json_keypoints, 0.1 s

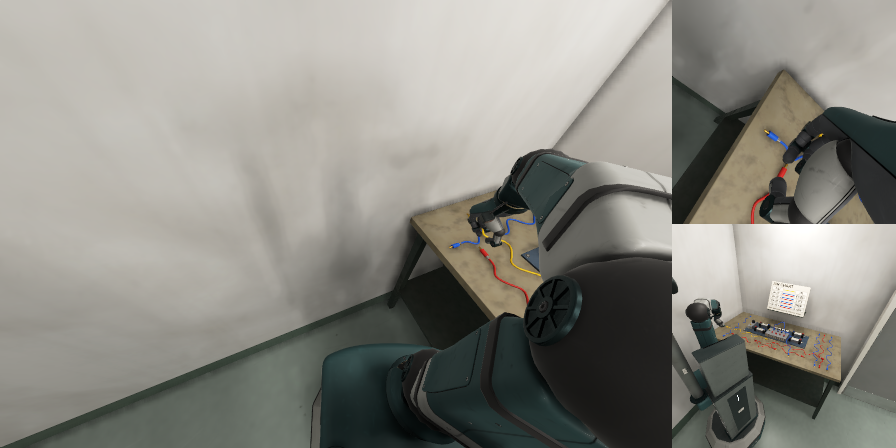R 362 -209 1017, -34 -29 -90, 93 7 -37, 11, tips 18 29 106, 18 65 108, 6 44 74. Base. Head 0 49. Camera 19 173 1473, 66 0 -75, -1 -100 0
{"arm": {"points": [402.5, -174.6, 1125.1, 347.8, -210.0, 1023.1, 376.1, -207.8, 1011.7], "thumb": [17.7, 29.0, 106.3], "index": [17.7, 65.4, 107.5], "middle": [5.8, 43.8, 74.4]}, "base": [0.0, 0.0, 0.000], "head": [-0.007, 0.849]}

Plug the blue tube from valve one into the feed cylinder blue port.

{"arm": {"points": [401.4, -175.4, 1125.2, 347.0, -210.6, 1023.1, 375.2, -208.4, 1011.9], "thumb": [17.7, 28.9, 106.3], "index": [17.4, 65.1, 107.1], "middle": [5.7, 43.8, 75.2]}, "base": [0.1, 0.0, -0.111], "head": [-0.008, 0.849]}
